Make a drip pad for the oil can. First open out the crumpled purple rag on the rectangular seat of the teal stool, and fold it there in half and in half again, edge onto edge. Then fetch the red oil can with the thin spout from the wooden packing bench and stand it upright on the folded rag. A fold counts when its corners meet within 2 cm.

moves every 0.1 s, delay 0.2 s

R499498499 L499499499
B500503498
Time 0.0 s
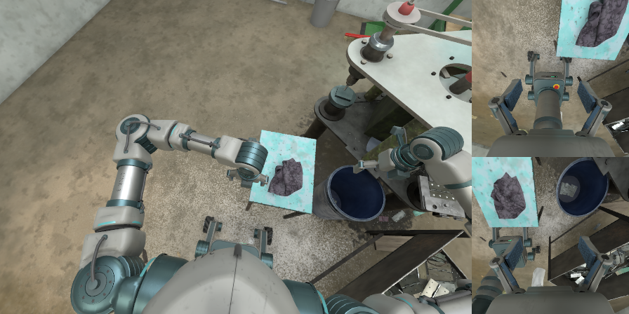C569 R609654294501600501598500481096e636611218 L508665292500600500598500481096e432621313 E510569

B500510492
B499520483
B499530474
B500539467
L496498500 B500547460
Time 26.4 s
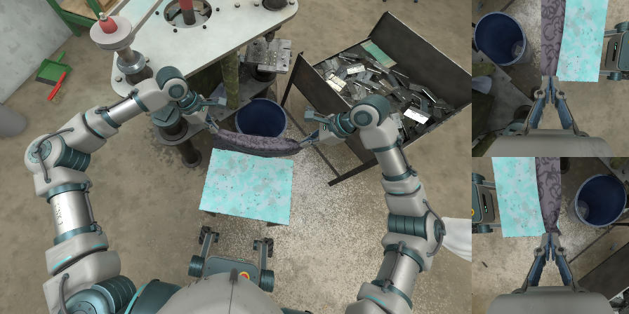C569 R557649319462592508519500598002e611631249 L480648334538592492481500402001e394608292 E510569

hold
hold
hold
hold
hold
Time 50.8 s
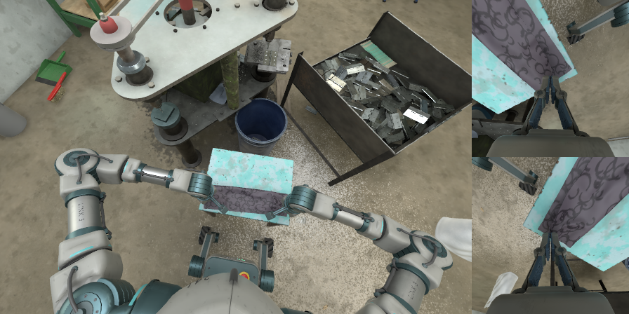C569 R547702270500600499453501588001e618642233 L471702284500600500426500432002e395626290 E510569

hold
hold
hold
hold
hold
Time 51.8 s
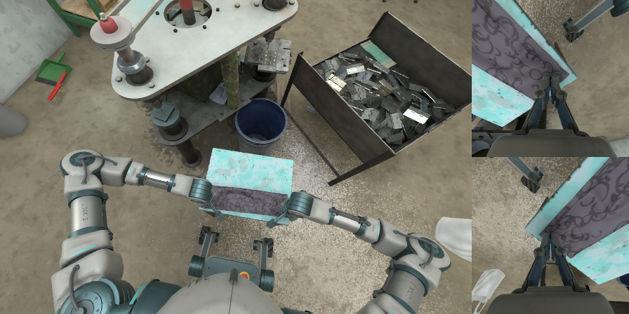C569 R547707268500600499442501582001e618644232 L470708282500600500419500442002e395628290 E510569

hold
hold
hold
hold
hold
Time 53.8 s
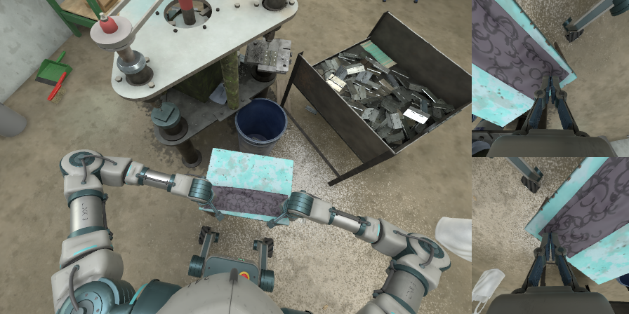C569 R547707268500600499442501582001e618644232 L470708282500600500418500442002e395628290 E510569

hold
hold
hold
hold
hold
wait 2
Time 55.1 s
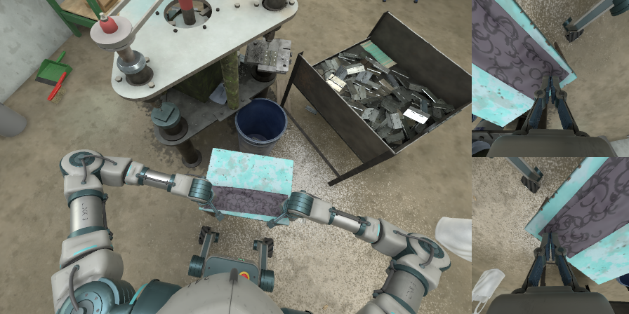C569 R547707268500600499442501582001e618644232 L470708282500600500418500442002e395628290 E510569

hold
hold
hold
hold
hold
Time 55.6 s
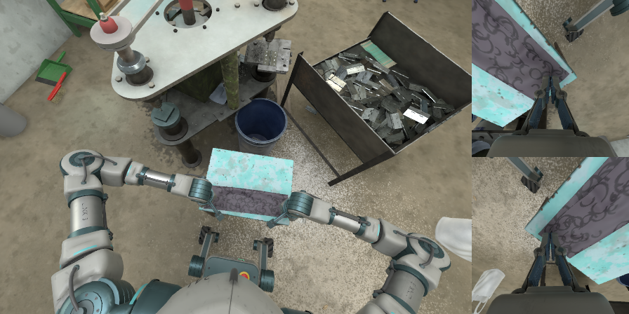C569 R547707268500600499442501582001e618644232 L470708282500600500418500442002e395628290 E510569

hold
hold
hold
hold
hold
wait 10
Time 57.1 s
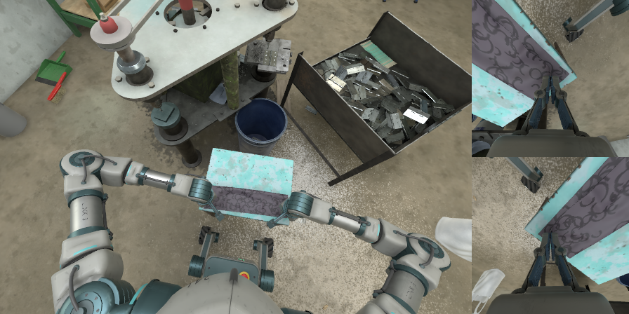C569 R547707268500600499442501582001e618644232 L470708282500600500418500442002e395628290 E510569

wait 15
R501502497 L497502492
R503504494500500500525 L494504487500500500524
R503503494 L494503490
R502501495 L496501495
R503500493 L493501494
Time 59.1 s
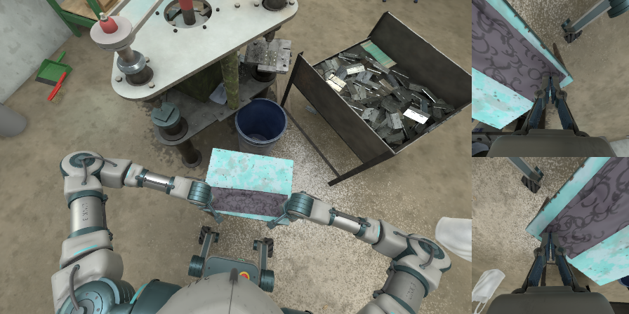C569 R548709267500600499442501582004e619644231 L469709279500600500418500442003e394629289 E510569

R506500490 L488500491
R508500488501500500500 L485499489
R507499488 L487499490
R504499493 L492500494
hold
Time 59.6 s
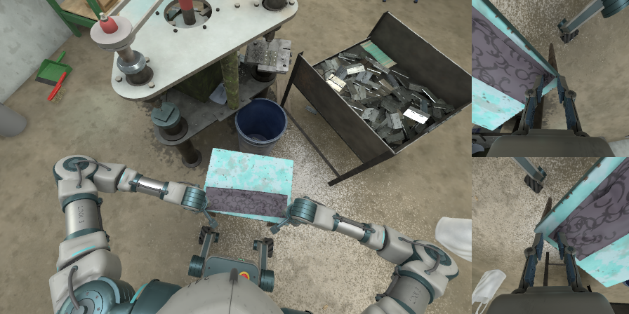C569 R551710263500600500442500582026e621643227 L464710275500600500418500442026e389629286 E510569

R500499499
hold
hold
R500499500
R500500500 L500500499
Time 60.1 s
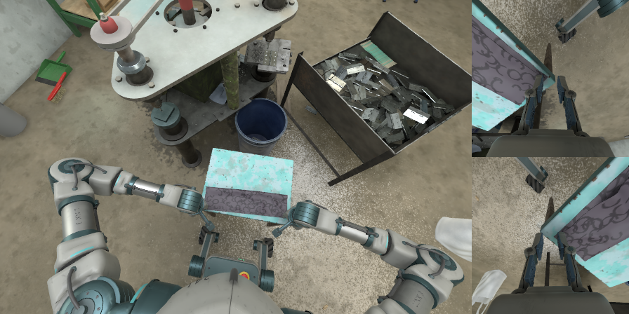C569 R552710261500600500442500582026e622643225 L462710274500600500418500442026e388630285 E510569

R500501499 L500501499
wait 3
R500500500 L500499500
L500500500
L500501499
R500500499 L499501499
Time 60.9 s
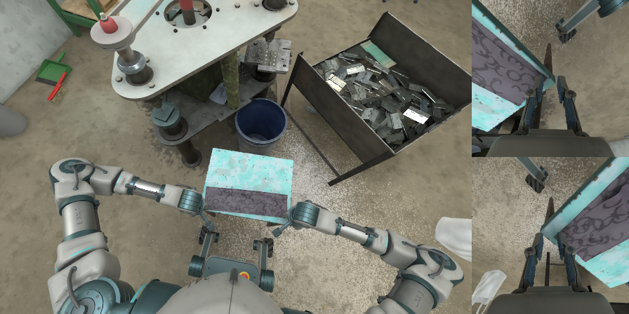C569 R552710261500600500442500582026e622643225 L462711274500600500418500442026e388630285 E510569

hold
hold
R500488500500501500500 L498488501500498500500
R501477501500503500500 L496477502500496500506
R503478503500507500500 L492476506500491500500
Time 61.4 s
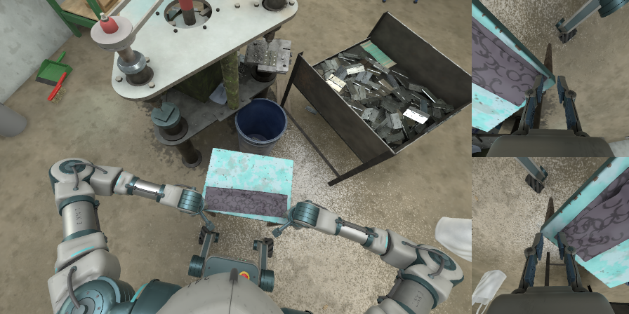C569 R552711262500600500442500582026e622643225 L462711274500600500418500442026e388630285 E510569

R505486504500510500500 L488482508500485500509
R506490504500511500500 L486486510500483500500
R506490505500512500500 L485487511499482500505
R506490505500512500500 L485486511500482501500
R506491505500512500500 L485486511500483501504
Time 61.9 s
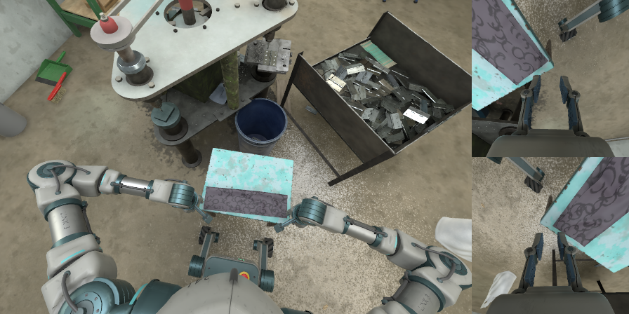C569 R554702263500600500454500589026e624639224 L457701277501600500432501427036e380624281 E510569

R506491504500512500500 L485487511500483500500
R507491504500512499500 L484487511500482500504
R507491504500512499500 L484486511500482500500
R506491505500512500503 L485486511500482501505
R506491505500512500500 L485487511500482501500e492490492
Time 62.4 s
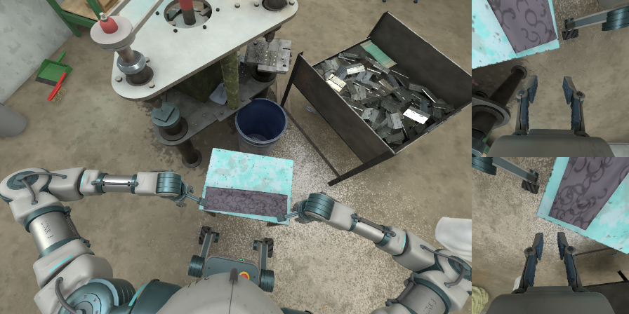C569 R558698266500600500476500597026e625637223 L449694284501600500460500409049e372620274 E510569

R507491505500512500500 L485487511500483500504
R507491505500512500500 L485487511500483500500
R506490504500512500500 L485486511500483501504
R506491504500512500500 L485486511500482501500
R507491504500512500500 L485487511500482500505
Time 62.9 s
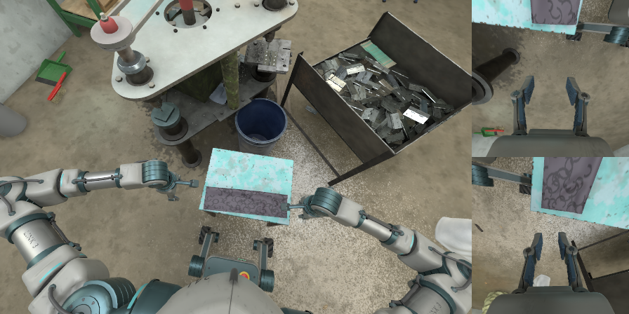C569 R561693269500600500498500600029e627635222 L441688290501600500492500400059e366615267 E510569

R506491504500512500500 L485487510500483500500
R506491505500511500500 L485486511500483500504
R507491505500511500500 L485486511500482501500
R507491504500512499500 L486487510500483501500
R505492503500510499500 L488489508500486500500
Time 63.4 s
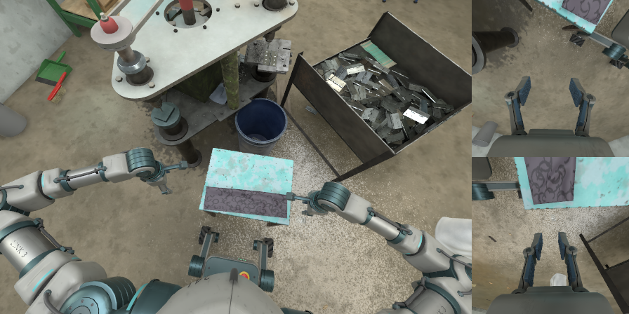C569 R565689271499600500521500598029e628633220 L433681297500600500525499403073e362613262 E510569

R503494503500507500500 L491492506500490500500
R502496501 L496495504500495500500
L499497501501498501503
hold
L500499499500500500500
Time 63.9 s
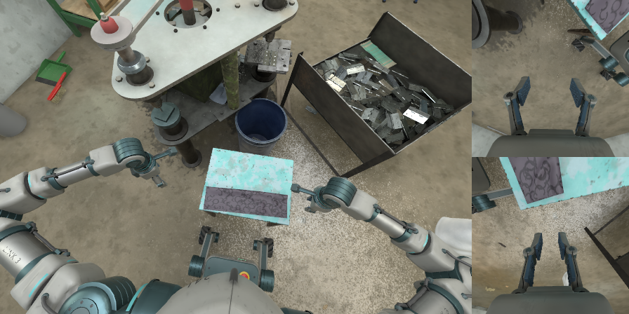C569 R568686273500600499535501594029e628632220 L427676301501600499546499411073e360611259 E510569

L500499499
hold
hold
hold
L506501496500506500495
L511504492500513500490
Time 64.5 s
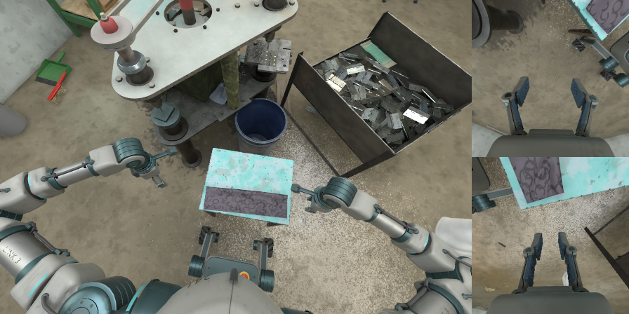C569 R568686273500600499535501594029e628632220 L427676301500600500547500412076e360611259 E510569

L514506490500517500500
L516507489500518500495
L516508488500518500500e508501513
L516507488500518500496
L516506489500518500500
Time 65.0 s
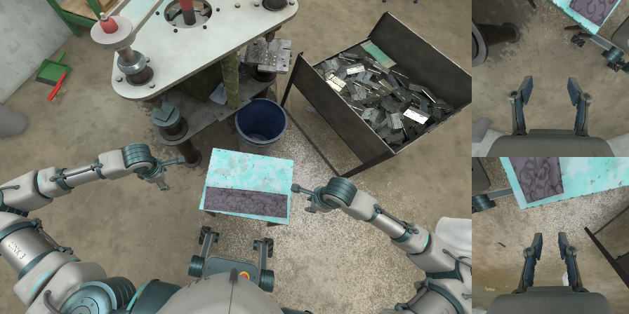C569 R568686273500600499535501594029e628632220 L433679297500600499525500403060e362613262 E510569

L516507489500519499495
L516507489500519499500
L516507488500518500495
L516507488501518500500
L515507488500518500495
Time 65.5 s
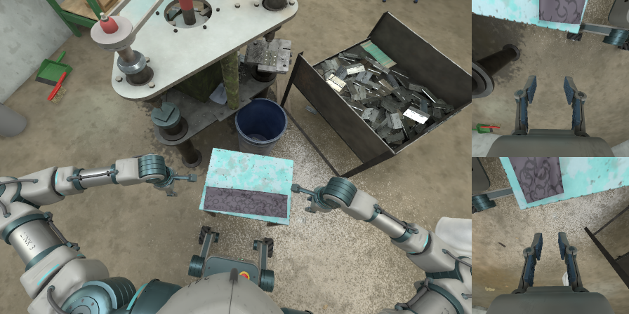C569 R568686273500600499535501594029e628632220 L441684292500600499490499400051e367614268 E510569

L515507489500518500500
L516508489500518499496e514503515
L516508489500519499500
L516507489500519500495
L516508488500518500500
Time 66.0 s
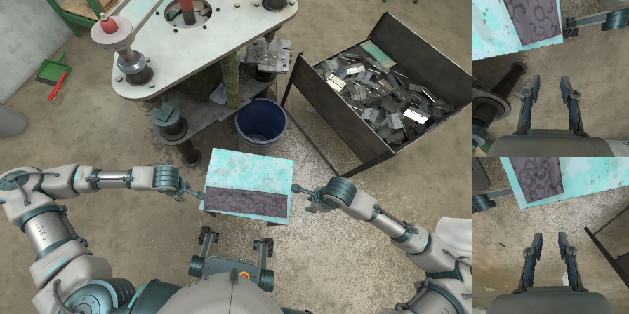C569 R567686273500600499535501594029e628632220 L450689286500600500457500410036e373617275 E510569

L516510488500518499500
L517515490500518499500
L518520491500517500500
L518522491500515500500
L515519493501513499500
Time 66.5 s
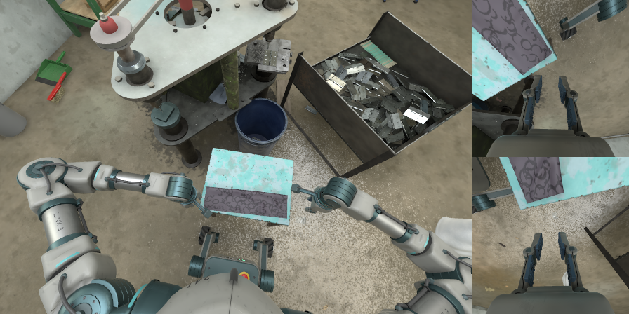C569 R567686273500600500535501594029e628632220 L459695280500600500429500430031e382621282 E510569

L508510495500508499500
hold
L500499499
hold
hold
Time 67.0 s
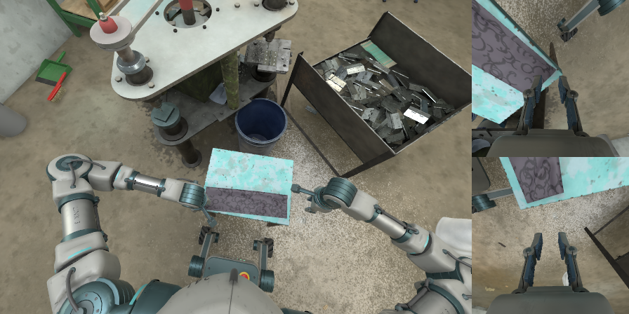C569 R567686273500600500535501594029e628632220 L465703277500600500417500445031e389627287 E510569

hold
L501504501500500501497
L503511502499500503495
L503513502498500503500
L502511502499499503500
L501506501
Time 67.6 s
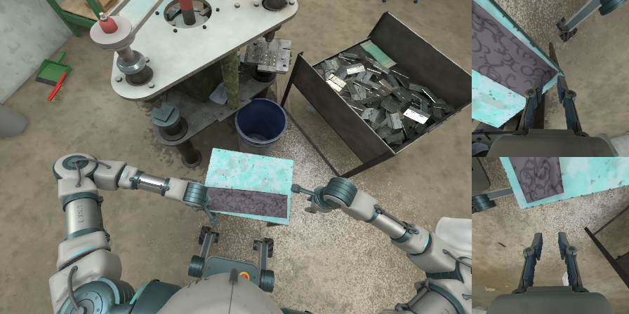C569 R567686273500600499535501594029e628632220 L466707278497600498417497444026e391628288 E510569

L501501500500500500500
hold
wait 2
L499499499
L499500499
hold
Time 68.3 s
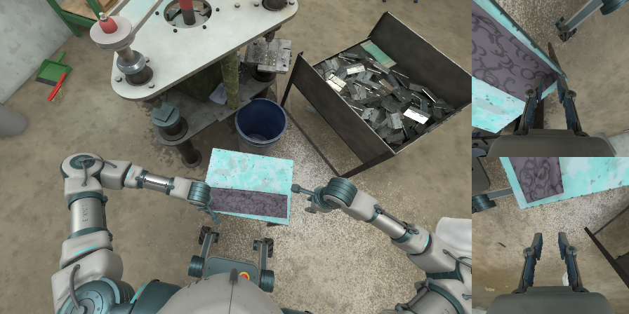C569 R567686273500600499535501594029e628632220 L466709278496600497417495444026e394630289 E510569

L500500500
L500500500
hold
L499499499
hold
